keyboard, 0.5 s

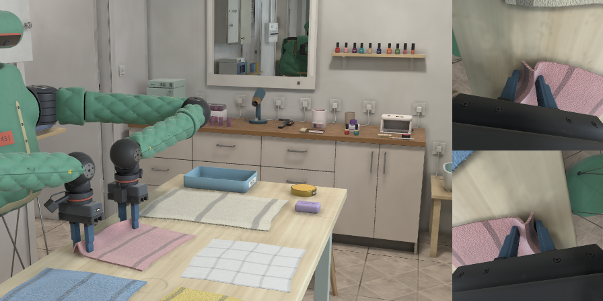R -369 567 1404, 3 100 -1, -89 3 46, 31. L -278 567 1579, 2 100 -2, 89 -3 -46, 31. Camera 582, 0 21 98, 100 0 0

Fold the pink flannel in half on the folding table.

R> d12 s5 x24 L> d12 s5 x25
